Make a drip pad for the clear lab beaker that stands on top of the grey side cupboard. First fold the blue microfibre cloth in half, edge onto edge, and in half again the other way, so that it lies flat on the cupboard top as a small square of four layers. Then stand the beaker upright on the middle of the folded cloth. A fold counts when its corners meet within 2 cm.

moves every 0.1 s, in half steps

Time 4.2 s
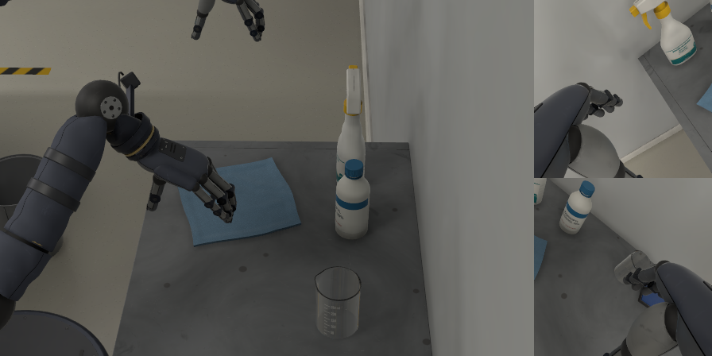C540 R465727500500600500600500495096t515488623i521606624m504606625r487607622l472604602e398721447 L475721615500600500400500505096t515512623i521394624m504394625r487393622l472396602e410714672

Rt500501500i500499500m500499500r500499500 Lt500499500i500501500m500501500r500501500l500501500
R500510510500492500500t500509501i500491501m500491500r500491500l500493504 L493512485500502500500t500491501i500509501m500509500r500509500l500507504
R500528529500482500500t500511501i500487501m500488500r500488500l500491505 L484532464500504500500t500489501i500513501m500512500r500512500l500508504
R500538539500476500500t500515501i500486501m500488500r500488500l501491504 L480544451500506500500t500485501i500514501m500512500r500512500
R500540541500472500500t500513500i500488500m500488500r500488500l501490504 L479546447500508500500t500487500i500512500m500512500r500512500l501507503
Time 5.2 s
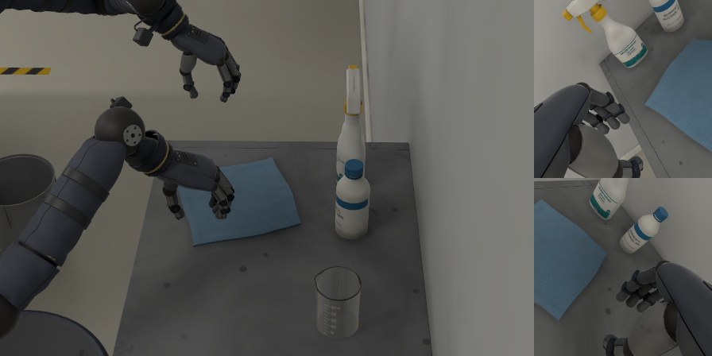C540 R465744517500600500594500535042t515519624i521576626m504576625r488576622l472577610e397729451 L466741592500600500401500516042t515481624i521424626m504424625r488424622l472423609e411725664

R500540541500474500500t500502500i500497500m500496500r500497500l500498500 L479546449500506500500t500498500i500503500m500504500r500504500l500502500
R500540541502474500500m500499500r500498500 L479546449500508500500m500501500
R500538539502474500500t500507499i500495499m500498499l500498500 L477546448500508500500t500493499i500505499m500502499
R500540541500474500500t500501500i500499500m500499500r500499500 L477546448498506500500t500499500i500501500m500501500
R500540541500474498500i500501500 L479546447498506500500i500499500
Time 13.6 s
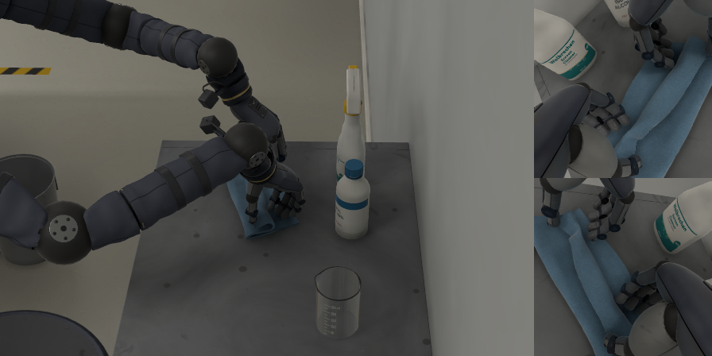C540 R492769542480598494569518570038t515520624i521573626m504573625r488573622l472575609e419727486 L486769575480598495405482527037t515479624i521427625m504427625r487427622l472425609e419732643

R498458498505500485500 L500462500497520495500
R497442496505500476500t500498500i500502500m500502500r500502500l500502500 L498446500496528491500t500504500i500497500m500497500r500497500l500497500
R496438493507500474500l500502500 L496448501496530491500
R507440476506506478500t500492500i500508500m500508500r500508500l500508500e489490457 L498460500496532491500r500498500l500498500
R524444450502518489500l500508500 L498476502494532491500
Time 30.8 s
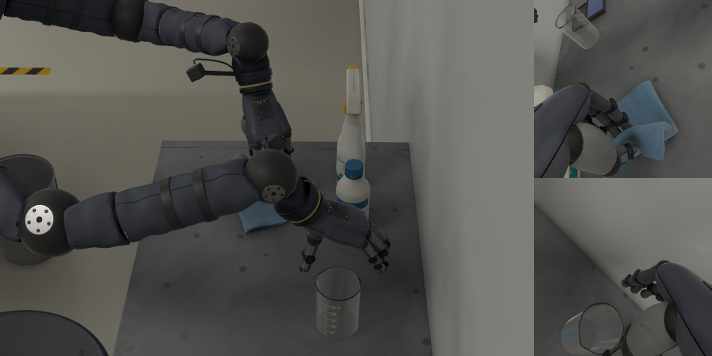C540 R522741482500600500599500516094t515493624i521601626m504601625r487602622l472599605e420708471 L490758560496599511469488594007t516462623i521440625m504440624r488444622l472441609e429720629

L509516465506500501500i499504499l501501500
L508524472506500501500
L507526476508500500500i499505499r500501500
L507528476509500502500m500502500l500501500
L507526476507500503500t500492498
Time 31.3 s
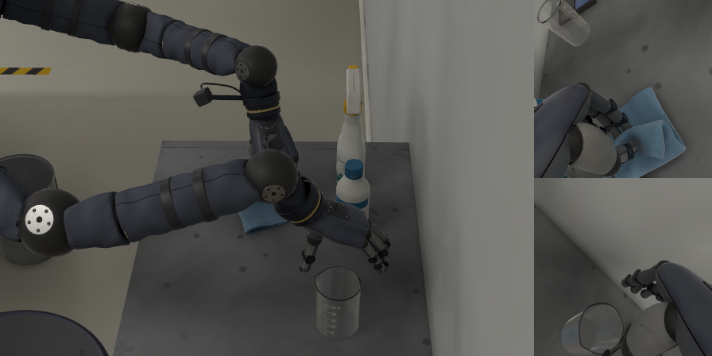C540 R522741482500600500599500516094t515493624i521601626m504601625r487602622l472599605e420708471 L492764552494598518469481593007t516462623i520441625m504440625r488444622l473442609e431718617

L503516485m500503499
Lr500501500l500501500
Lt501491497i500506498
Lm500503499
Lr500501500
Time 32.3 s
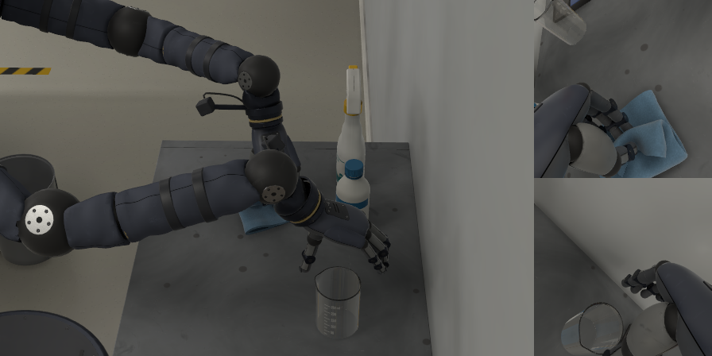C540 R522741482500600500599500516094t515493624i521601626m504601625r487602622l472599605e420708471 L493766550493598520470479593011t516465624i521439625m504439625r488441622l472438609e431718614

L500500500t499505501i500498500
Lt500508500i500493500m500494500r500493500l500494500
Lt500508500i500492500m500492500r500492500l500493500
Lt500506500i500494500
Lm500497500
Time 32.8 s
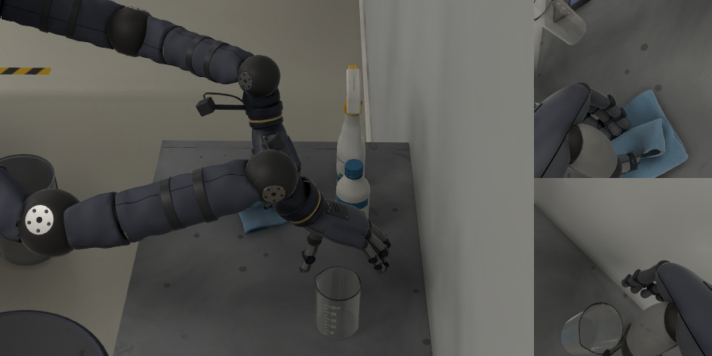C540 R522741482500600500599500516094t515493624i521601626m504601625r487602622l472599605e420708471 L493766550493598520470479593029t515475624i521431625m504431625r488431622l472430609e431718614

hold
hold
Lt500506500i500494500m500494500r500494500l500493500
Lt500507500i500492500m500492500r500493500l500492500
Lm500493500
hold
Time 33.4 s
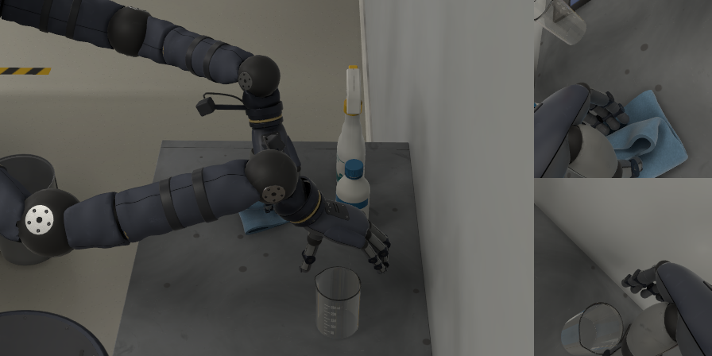C540 R522741482500600500599500516094t515493624i521601626m504601625r487602622l472599605e420708471 L493766550493598520470479593044t515482625i521424625m504423625r488423622l472421609e431718614

hold
hold
hold
hold
L500496500
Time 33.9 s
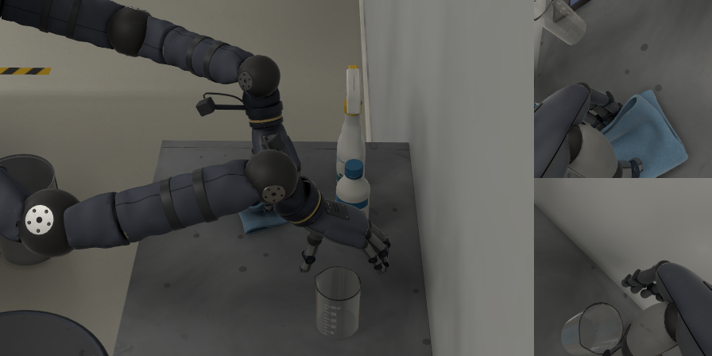C540 R522741482500600500599500516094t515493624i521601626m504601625r487602622l472599605e420708471 L493766550493598520470479593045t515483625i521423625m504423625r488423622l472421609e431718614

L501472496495500497500
L503446493489500496500
L502436498487500497500e507478525
L497440507489500496500e505484532
L487452537491500496500
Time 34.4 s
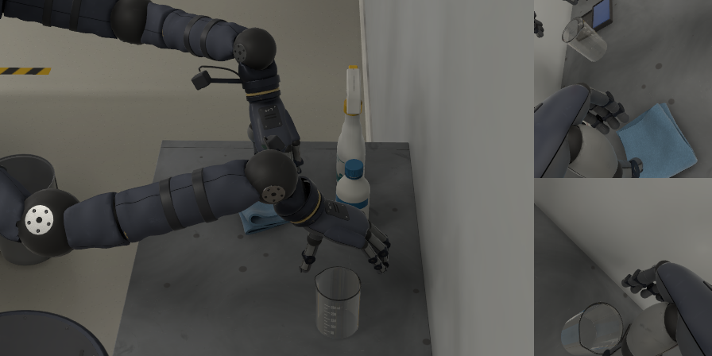C540 R522741482500600500599500516094t515493624i521601626m504601625r487602622l472599605e420708471 L492752550497599511469489594045t515483625i521423625m504423625r488423622l472421609e432715619

L478464568491500498500
L472472590492500500500
L468476599494500499500
L466478599494500499500
L468476599494500499500
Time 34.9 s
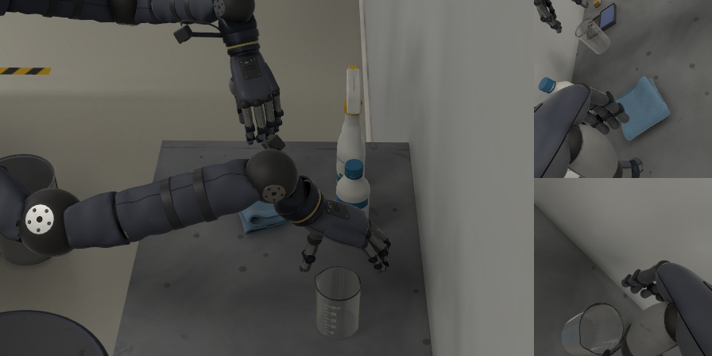C540 R522741483500600500599500516094t515493624i521601626m504601625r487602622l472599605e421708471 L484744575500600503468497595045t515483625i521423625m504423625r488423622l472421609e425719644

L468478599494500499500
L468480592494500499500e456496581
L479488557
L494494520
hold
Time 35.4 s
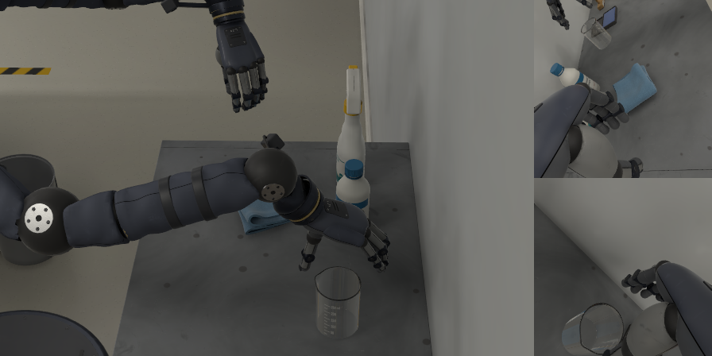C540 R522741483500600500599500516094t515493624i521601626m504601625r487602622l472599605e420708471 L479741591501600500468500595045t515483625i521423625m504423625r488423622l472421609e416719661

hold
hold
hold
L498500502
L500500502
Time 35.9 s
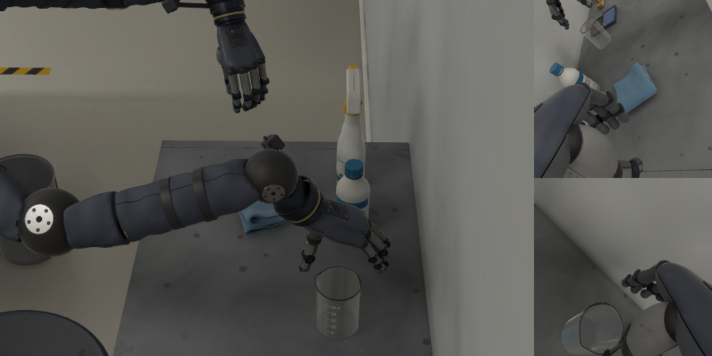C540 R522741483500600500599500516094t515493624i521601626m504601625r487602622l472599605e420708471 L479741591500600500468500595045t515483625i521423625m504423625r488423622l472421609e417719661

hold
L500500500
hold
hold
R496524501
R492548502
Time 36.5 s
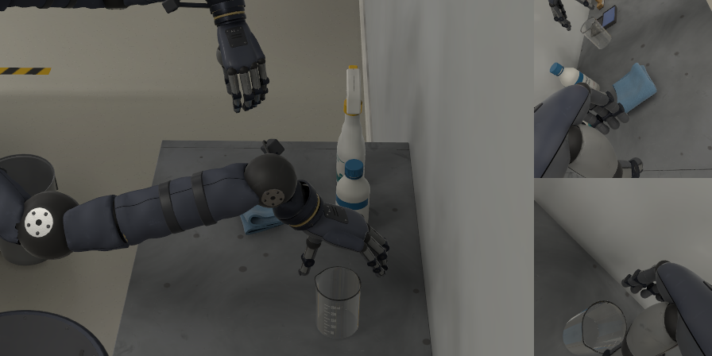C540 R521745483500600500599500516094t515493624i521601626m504601625r487602622l472599605e420709471 L479741591500600500468500595045t515483625i521423625m504423625r488423622l472421609e417719661

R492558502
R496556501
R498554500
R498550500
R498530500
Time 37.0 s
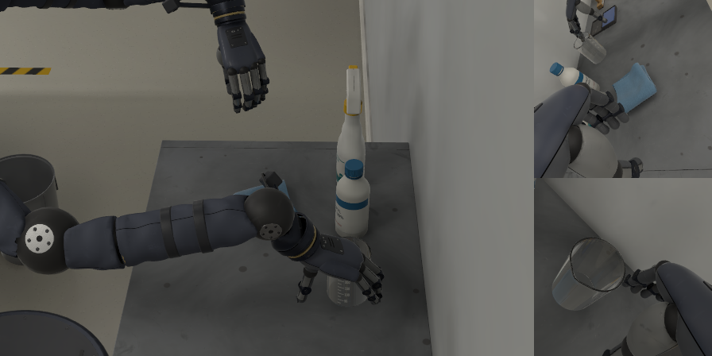C540 R520759483500600500599500516094t515493624i521601626m504601625r487602622l472599605e418717471 L479741591500600500468500595045t515483625i521423625m504423625r488423622l472421609e417719661

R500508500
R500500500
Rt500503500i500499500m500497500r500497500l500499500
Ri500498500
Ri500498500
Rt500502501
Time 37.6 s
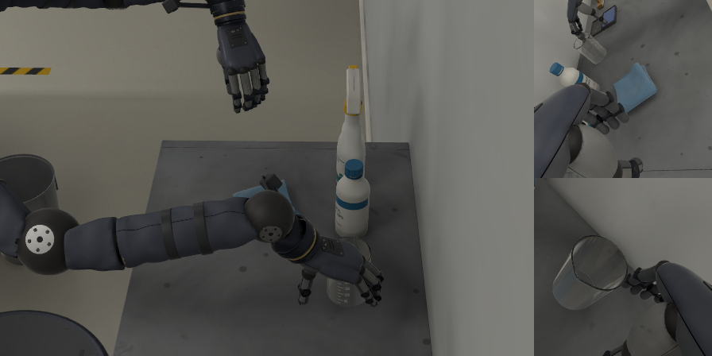C540 R520759483500600500599500516088t515496625i521599626m504598625r487599622l473595607e418717471 L479741591500600500468500595045t515483625i521423625m504423625r488423622l472421609e417719661

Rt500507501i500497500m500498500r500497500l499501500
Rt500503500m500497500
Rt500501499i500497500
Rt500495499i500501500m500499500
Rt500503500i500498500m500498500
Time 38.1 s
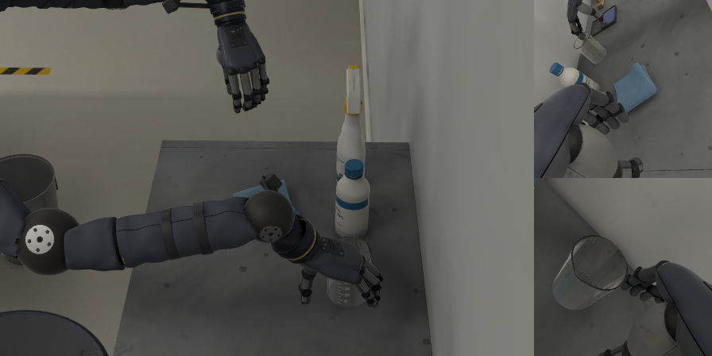C540 R520759483500600500599500516082t515499625i521595626m504596625r487596622l472596607e418717471 L479741591500600500468500595045t515483625i521423625m504423625r488423622l472421609e417719661

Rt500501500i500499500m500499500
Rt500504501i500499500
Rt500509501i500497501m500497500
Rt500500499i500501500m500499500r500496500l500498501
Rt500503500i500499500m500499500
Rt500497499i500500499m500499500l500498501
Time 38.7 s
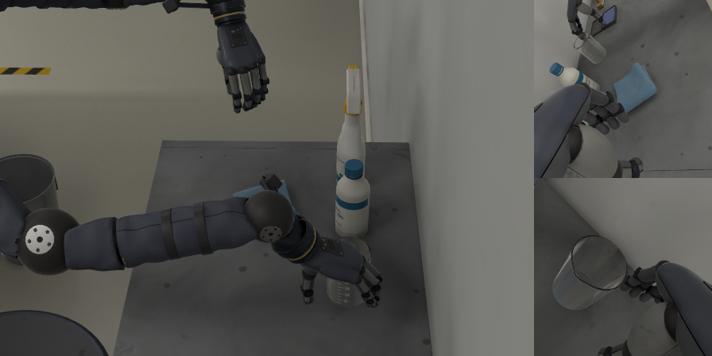C540 R520759483500600500599500516076t515503625i521594626m504593625r488593622l472595607e418717471 L479741591500600500468500595045t515483625i521423625m504423625r488423622l472421609e417719661

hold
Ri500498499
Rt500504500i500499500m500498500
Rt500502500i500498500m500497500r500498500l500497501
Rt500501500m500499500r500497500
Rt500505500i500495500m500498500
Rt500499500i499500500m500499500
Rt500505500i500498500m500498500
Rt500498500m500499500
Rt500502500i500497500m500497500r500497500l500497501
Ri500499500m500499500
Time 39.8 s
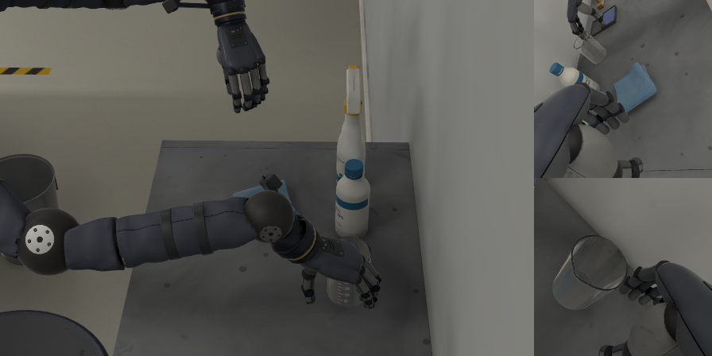C540 R520759483500600500599500516067t515507625i521588626m504588625r488589622l472591609e418717471 L479741591500600500468500595045t515483625i521423625m504423625r488423622l472421609e417719661

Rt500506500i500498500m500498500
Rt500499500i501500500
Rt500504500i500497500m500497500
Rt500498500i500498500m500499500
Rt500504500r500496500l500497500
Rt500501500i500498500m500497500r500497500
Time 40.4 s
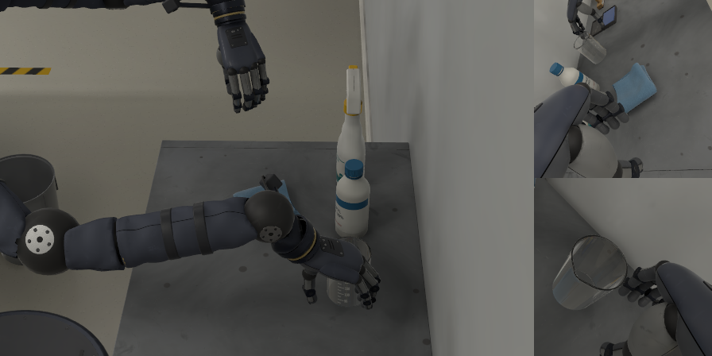C540 R520759483500600500599500516060t515510625i521585626m504585625r488585622l472586610e418717471 L479741591500600500468500595045t515483625i521423625m504423625r488423622l472421609e417719661

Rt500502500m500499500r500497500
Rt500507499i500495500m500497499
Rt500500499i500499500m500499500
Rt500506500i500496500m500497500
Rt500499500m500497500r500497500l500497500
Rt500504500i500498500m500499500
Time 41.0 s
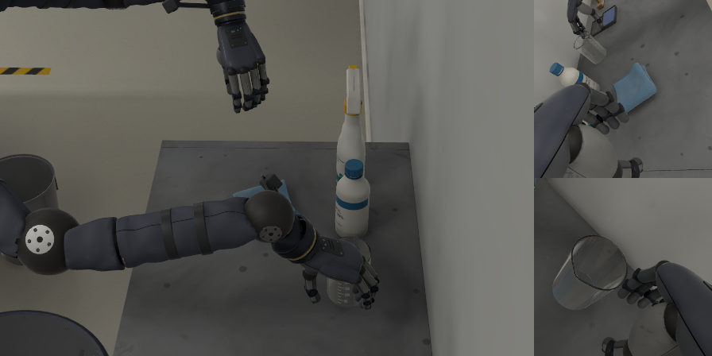C540 R520759483500600500599500516050t515516624i521580626m504581625r488583622l472584609e418717471 L479741591500600500468500595045t515483625i521423625m504423625r488423622l472421609e417719661

Rt500499500i500499500m500498500
Rt500499500
hold
hold
R504500501t500491500i500508500m500508500r500508500l500508499
R509500504500502500500t500483500i500516500m500517500r500516500l501512498
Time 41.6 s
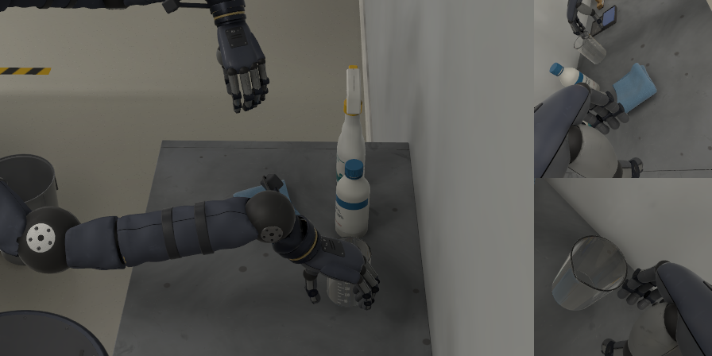C540 R521760483500600500599500515057t515511625i521583626m504583625r488584622l472586609e418717472 L479741591500600500468500595045t515483625i521423625m504423625r488423622l472421609e417719661

R511498504t500476499i500522500m500524500r500520499l500517495
R511498504i500515500r500514499l500512495
R509500504i500508499r500510499l499509496
R509500504500502500500i500503499r500505500
R511498504
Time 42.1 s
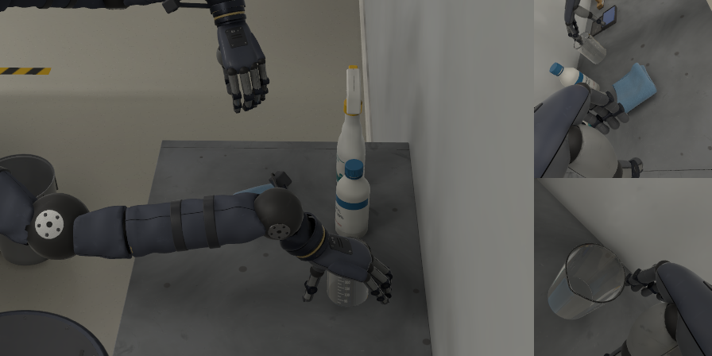C540 R524759484500600501599500514096t515490623i521603625m504604625r488604621l472601604e421714476 L479741591500600500468500595045t515483625i521423625m504423625r488423622l472421609e417719661

R511498504
R511500502498502500500
R509500504
R509500506500502498500l500501499
R508500509
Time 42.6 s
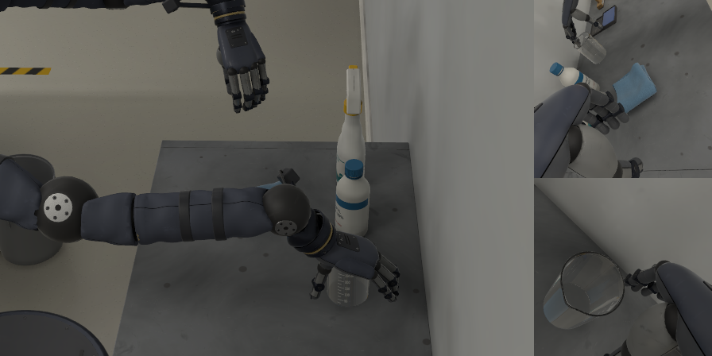C540 R527760485500600500599500512096t515489623i521603625m504604625r488605622l472601604e423711481 L479741591500600500468500595045t515483625i521423625m504423625r488423622l472421609e417719661

R504498518
R499498525
R498500529
R496500529
R494500532
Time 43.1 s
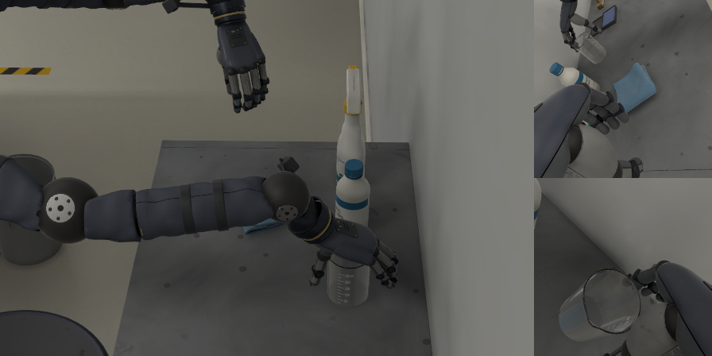C540 R527759493500600500599500512096t515490623i521603625m504604625r488605622l472600605e423712482 L479741591500600500468500595045t515483625i521423625m504423625r488423622l472421609e417719661

R496500531
R497500533
R496500531e500500502
R496500519
hold
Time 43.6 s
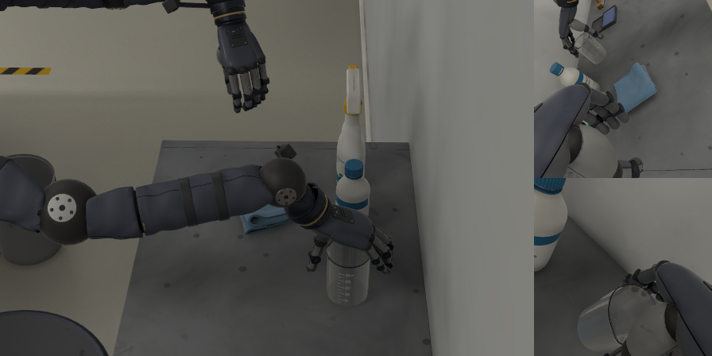C540 R526759500500600500599500512096t515490623i521603625m504604625r488605622l472600605e423714483 L479741591500600500468500595045t515483625i521423625m504423625r488423622l472421609e417719661

hold
hold
Rt500503501i500498500m500497500r500497500l500501500
Rt500507502i500499500m500499500
Rt500506501i500499500m500497500r500497500l500498501
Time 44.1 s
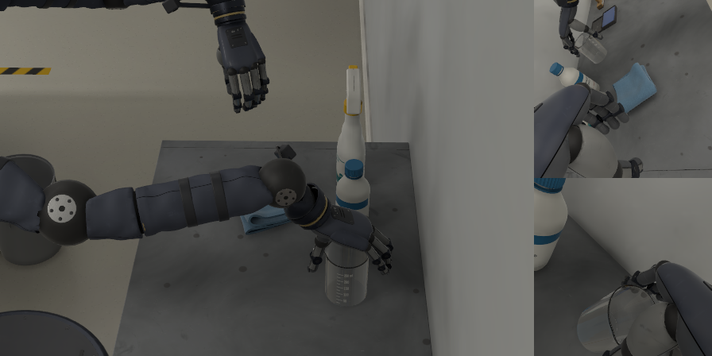C540 R526759500500600500599500512092t515493625i521598626m504603625r488602621l472600605e423714482 L479741591500600500468500595045t515483625i521423625m504423625r488423622l472421609e417719661

Ri500505499m500495500r500495500l500498501
Rt500498499
Rt500501500i500504499m500499500
Rt500508501i500498500m500499500
Rt500502500i500499500
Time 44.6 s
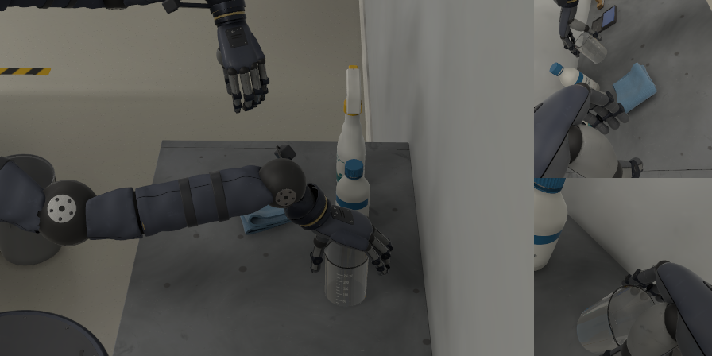C540 R526759500500600500599500512088t515497625i521601626m504599625r488598621l472598606e423714482 L479741591500600500468500595045t515483625i521423625m504423625r488423622l472421609e417719661

Ri500497500
Rt500501500i500501500m500499500
Rt500508501i500497501m500497500r500496500l500497501
Rt500502500i500498500l500499501
Ri500497499m500496500r500497500l500499501
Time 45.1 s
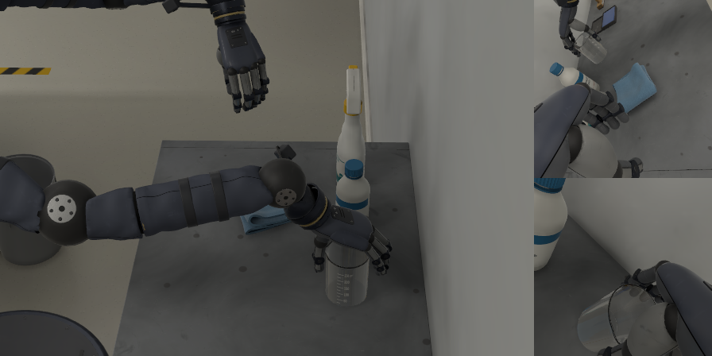C540 R526759500500600500599500512079t515503625i521597627m504596625r488595621l472596606e423714482 L479741591500600500468500595045t515483625i521423625m504423625r488423622l472421609e417719661

Rl500499501
Ri500498499
Rt500503500i500500501
Rt500509500i500497501m500497500r500496500l500497501
Rt500501500i500498500m499500500
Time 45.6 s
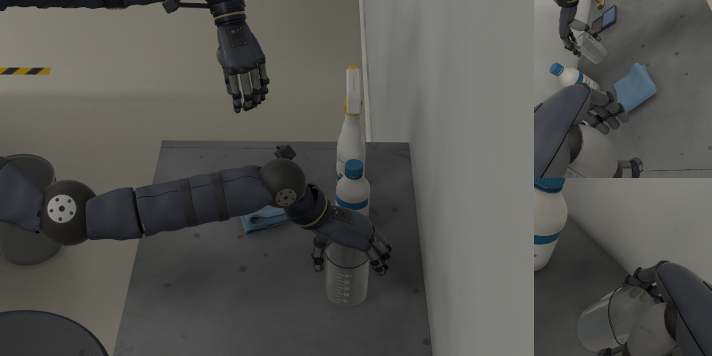C540 R526759499500600500599500512074t515505625i521594626m504592625r488592621l472593608e423714482 L479741591500600500468500595045t515483625i521423625m504423625r488423622l472421609e417719661

Rt500502500i500496500m500499500r500497500
Rt500507500i500494500m500496500
Rt501513500i500492500m500495500
Rt500498499i500500499m500498500
Rt500500499i500502500r500496500l500496501
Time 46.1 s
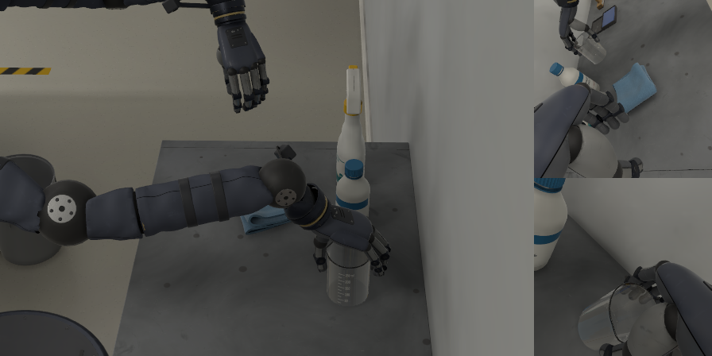C540 R526759499500600500599500512067t515508625i521589626m504590625r488591621l472592608e423714482 L479741591500600500468500595045t515483625i521423625m504423625r488423622l472421609e417719661

Rt500506500i500499500m500498500
Rt501515500i500493501m500495500l500498501
Rt501515500i500492500m500494500r500497500l500497500
Rt500513499i500492500m500493499r500497500l500497500
hold
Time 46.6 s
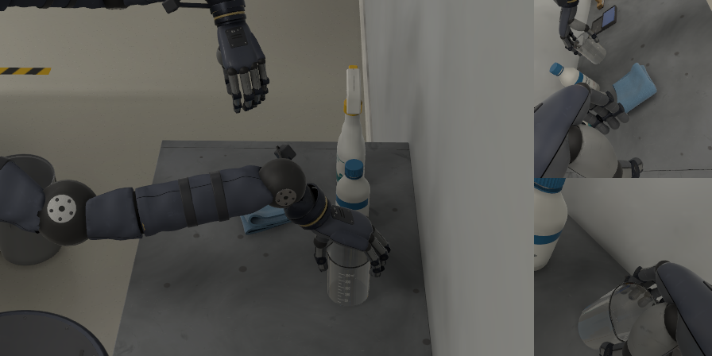C540 R526759499500600500599500512065t516510625i521589626m504589625r488585621l473586609e423714482 L479741591500600500468500595045t515483625i521423625m504423625r488423622l472421609e417719661

hold
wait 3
R496476501
R492454502
R489448504
R482454512
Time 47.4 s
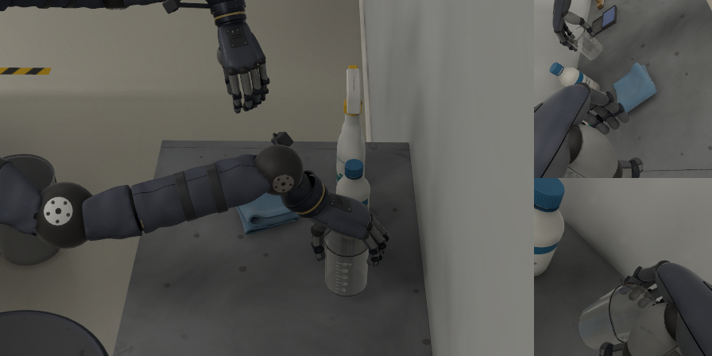C540 R524752500500600500599500512065t515509624i521589626m504589625r488584621l472586609e422713480 L479741591500600500468500595045t515483625i521423625m504423625r488423622l472421609e417719661

R471466529
R459480547
R451490559500500502500
R446492564
R445494569
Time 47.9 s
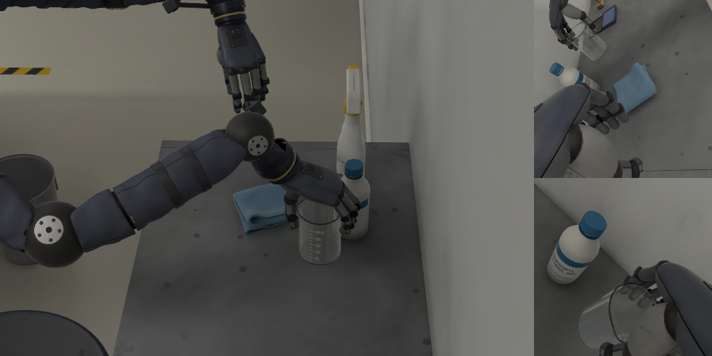C540 R514747511500600500599500512064t515509624i521589626m504589625r488584621l472586609e419718475 L479741591500600500468500595045t515483625i521423625m504423625r488423622l472421609e417719661

R445496569
R445496567e494516501
R448496562e499510504
R467498540
hold
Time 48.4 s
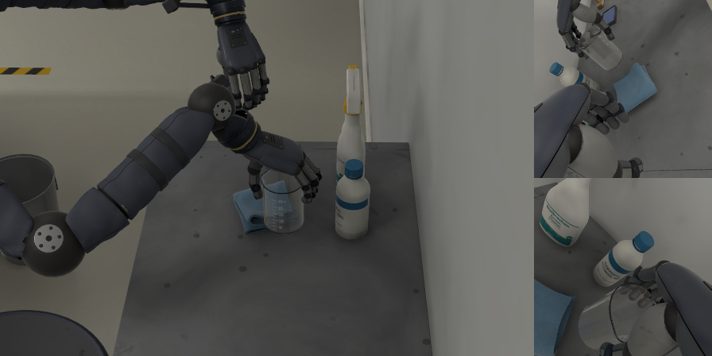C540 R499746529500600500599500512064t515509624i521589626m504589625r488584621l472586609e418722475 L479741591500600500468500595045t515483625i521423625m504423625r488423622l472421609e417719661

hold
hold
R488498529
R475498558
R470498572
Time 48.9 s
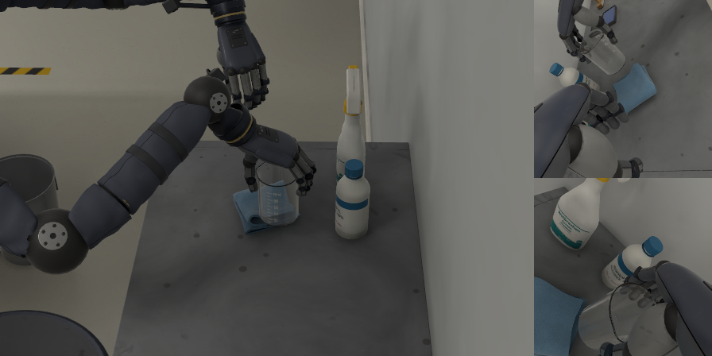C540 R497746536500600500599500512064t515509624i521589626m504589625r488584621l472586609e418723478 L479741590500600500468500595045t515483625i521423625m504423625r488423622l472421609e417719661

R472498569
R474504561
R479510545
R489520527
R496528509t499513499m501494500
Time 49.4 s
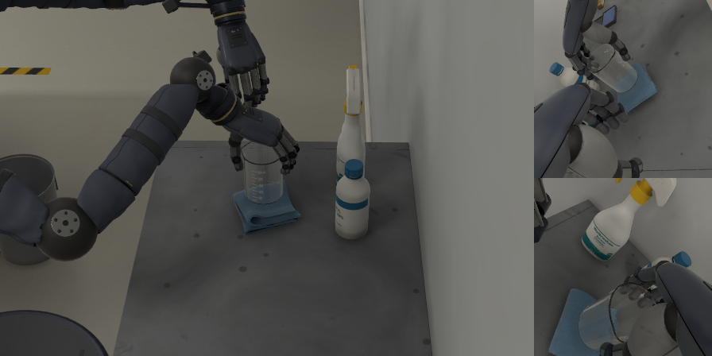C540 R491748550500600500599500512064t515509624i521589626m504589625r488584621l472586609e420725486 L479741591500600500468500595045t515483625i521423625m504423625r488423622l472421609e417719661

R498528502
R500522500
R500516500
R498512500
R498506500
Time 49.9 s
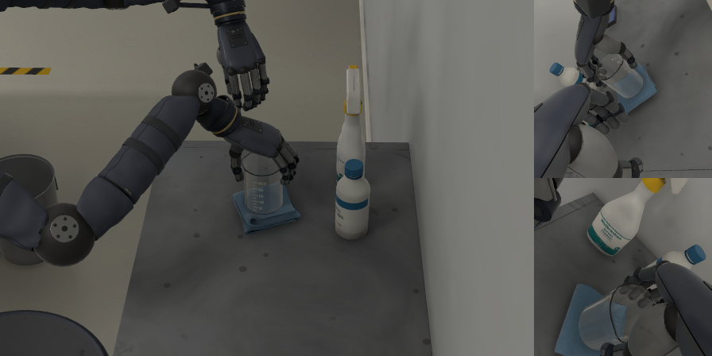C540 R491754550500600500599500512065t515510624i521589626m504589625r488584621l472586609e418728486 L479741591500600500468500595045t515483625i521423625m504423625r488423622l472421609e417719661

R500502498t500510499i499495500m500495499
Rt500503500i500498500m500498500
R500500500t500499500i500501500m500501500r500501500l500501500
Rt500498500i500502500m500502500r500503500l500502500
Rt500497500i500504500m500504500r500504500l500503500
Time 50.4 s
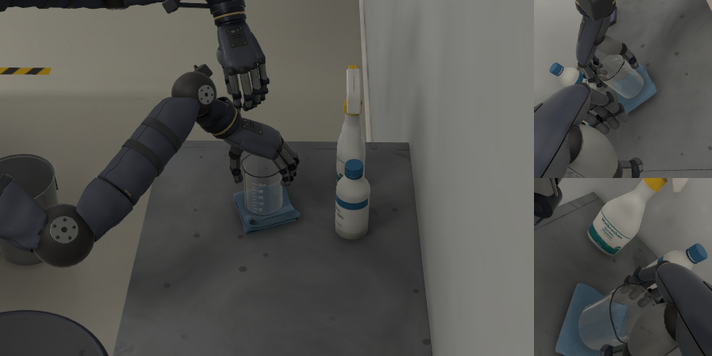C540 R491755550500600500599500512068t515507624i521591626m504591625r488586621l472587609e418729486 L479741591500600500468500595045t515483625i521423625m504423625r488423622l472421609e417719661

Rl501501500
Rt500496500i500502500m500502500r500504500l500503500
Rt500496500i500498500m500499500r500504500l500504499
Rt500494500i500502500m500502500r500507500l500507498
Rt500492500i500504500m500504500r500508500l500507497
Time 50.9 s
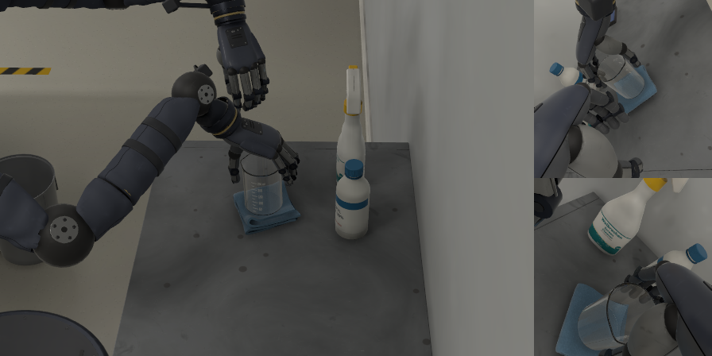C540 R491754550500600500599500512077t514501624i521593626m504594625r488593622l472594607e418729486 L479741591500600500468500595045t515483625i521423625m504423625r488423622l472421609e417719661

Ri500505500
hold
hold
hold
R500466500t501499500i500502500m500502500r500502500l499504498e510480498
R500434500t501497500i500504500m500504500r500504500l499505498e518464498
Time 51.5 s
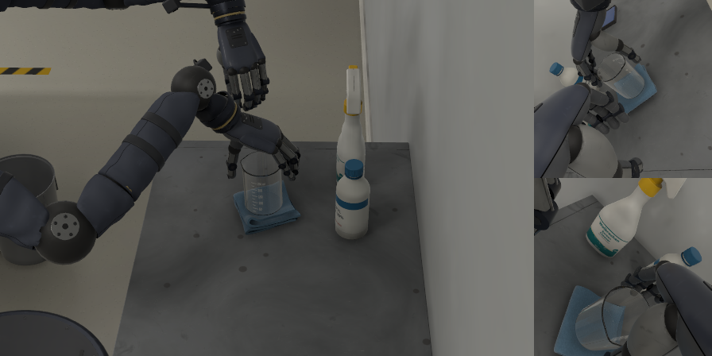C540 R491749550500600500599500512088t515495624i521598626m504598625r488599622l473596606e419727486 L479741591500600500468500595045t515483625i521423625m504423625r488423622l472421609e417719661

R498422498
R491426498m500503500l500504498
R475434487t500499500
R456444475
R440452466
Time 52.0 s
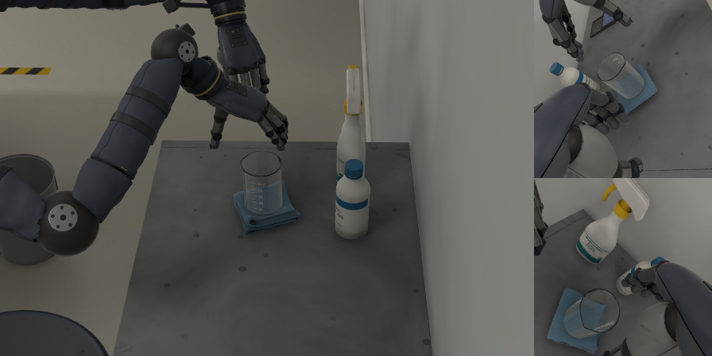C540 R484731546500600500599500512094t515492624i521601626m504601625r488602622l473600605e421720483 L479741591500600500468500595045t515483625i521423625m504423625r488423622l472421609e417719661

R431454463
R429456462
R433460465
R459476478
hold
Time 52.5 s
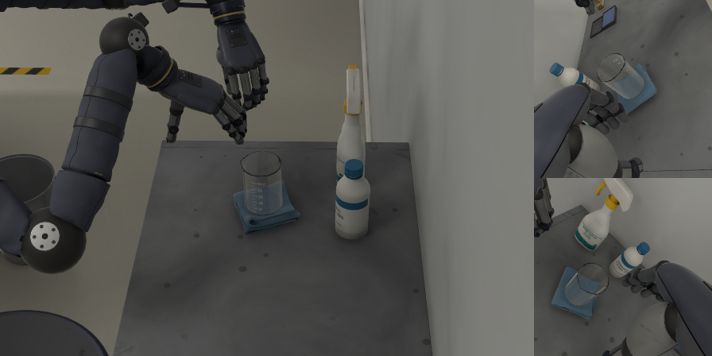C540 R469722538501600500599499512094t515492624i521601626m504601625r488602622l473600605e418719473 L479741590500600500468500595045t515483625i521423625m504423625r488423622l472421609e417719661

hold
hold
hold
hold
hold
